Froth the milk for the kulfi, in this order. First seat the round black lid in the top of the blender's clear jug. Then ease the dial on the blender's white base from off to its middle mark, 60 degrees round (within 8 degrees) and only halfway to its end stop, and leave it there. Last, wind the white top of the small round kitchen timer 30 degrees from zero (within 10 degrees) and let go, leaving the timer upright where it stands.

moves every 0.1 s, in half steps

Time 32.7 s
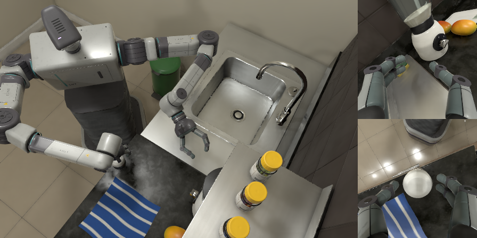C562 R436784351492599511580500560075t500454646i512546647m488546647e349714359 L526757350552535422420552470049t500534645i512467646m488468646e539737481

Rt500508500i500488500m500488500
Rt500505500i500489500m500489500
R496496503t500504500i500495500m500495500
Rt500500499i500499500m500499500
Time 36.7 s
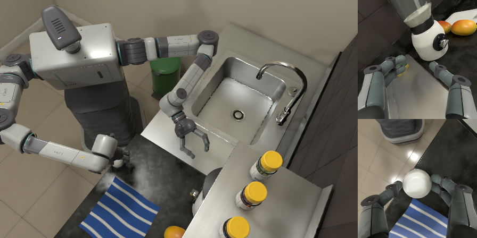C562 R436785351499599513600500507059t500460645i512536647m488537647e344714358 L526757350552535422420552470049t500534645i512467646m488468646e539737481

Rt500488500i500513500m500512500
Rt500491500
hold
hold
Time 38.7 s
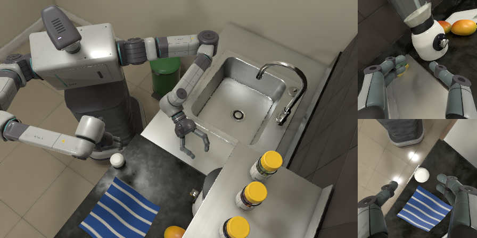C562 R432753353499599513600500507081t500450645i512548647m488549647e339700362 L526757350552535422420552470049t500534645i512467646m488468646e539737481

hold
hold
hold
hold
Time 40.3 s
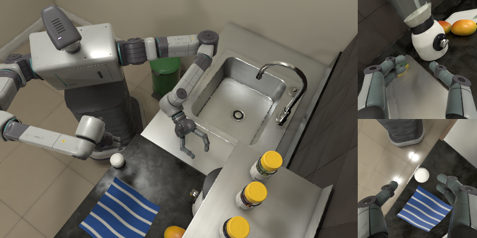C562 R432753353499599513600500507081t500450645i512548647m488549647e339700362 L526757350552535422420552470049t500534645i512467646m488468646e539737481

hold
hold
hold
hold
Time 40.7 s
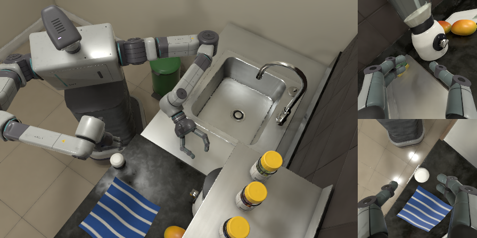C562 R432753353499599513600500507081t500450645i512548647m488549647e339700362 L526757350552535422420552470049t500534645i512467646m488468646e539737481

hold
hold
hold
hold
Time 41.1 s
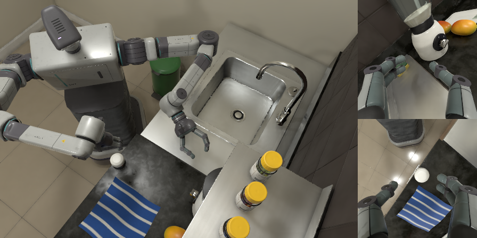C562 R432753353499599513600500507081t500450645i512548647m488549647e339700362 L526757350552535422420552470049t500534645i512467646m488468646e539737481

hold
hold
hold
hold
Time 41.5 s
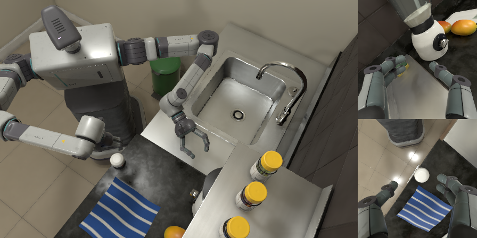C562 R432753353499599513600500507081t500450645i512548647m488549647e339700362 L526757350552535422420552470049t500534645i512467646m488468646e539737481

hold
hold
hold
hold
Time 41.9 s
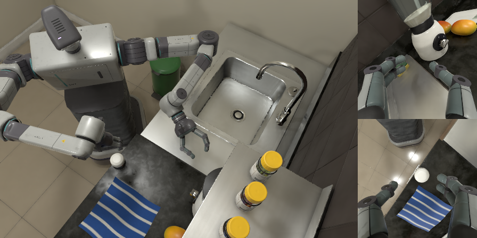C562 R432753353499599513600500507081t500450645i512548647m488549647e339700362 L526757350552535422420552470049t500534645i512467646m488468646e539737481

hold
hold
hold
hold
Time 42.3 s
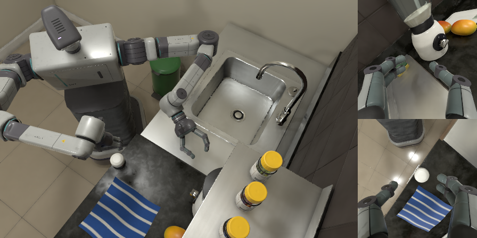C562 R432753353499599513600500507081t500450645i512548647m488549647e339700362 L526757350552535422420552470049t500534645i512467646m488468646e539737481

done
